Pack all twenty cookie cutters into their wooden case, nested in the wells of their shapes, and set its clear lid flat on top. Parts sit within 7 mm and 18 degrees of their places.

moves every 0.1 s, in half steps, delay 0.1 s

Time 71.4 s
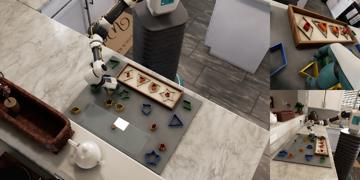C558 R465902502500600500597500525039t515521624i524574625m506574625r490540565l478539559e446847571

R506452503l501500497
R511444506500502500500m500494499r500500497l500500498
R525452510500504500500r500500497l500500498
R546472519500508500500
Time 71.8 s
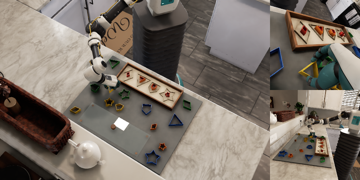C558 R466895502500600500597500524036t515522624i524572625m506573625r491540561l479539555e443843572

R565488526500512500500i499495499r499501497l500501498
R580496532500514500500
R588496533500514498500
R592498534500516498500r500501499l500501499
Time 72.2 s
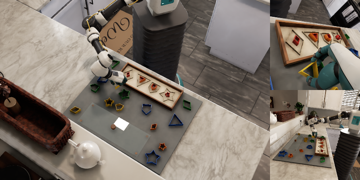C558 R477892507499600500599501517036t515521624i524572625m506573625r490541558l479540552e438838577

R594498534500516498500
R594498534500516500500
R594498534498516500500t500511498r500501499l500501499
R586498531498516500500
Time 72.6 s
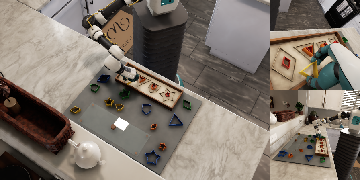C558 R496892514499600500600501506036t515521624i524572625m506573625r490541557l478541552e438842581

R573500527500514498500
R556506519500510498500
R539510512500506500500
R519506507
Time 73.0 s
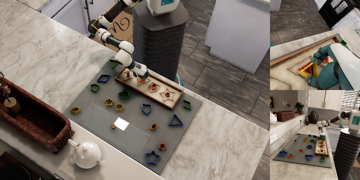C558 R511892520500600500600500496036t515522624i524572625m506573625r490542556l478542551e446855585

Rt500510498r500501500
R502498500
hold
hold
hold
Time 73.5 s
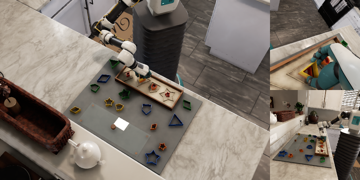C558 R513893521500600500600500495036t515521624i524572625m506573625r490543556l478542551e449859586

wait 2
R504500499
hold
R502498500
Rt501509498
hold
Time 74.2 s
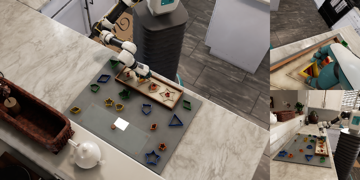C558 R513894520500600500600500495036t515521624i524572625m506573625r490543556l478542551e449860585

R502502500
R502506500t501510498
R504512501500502500500
R504518503
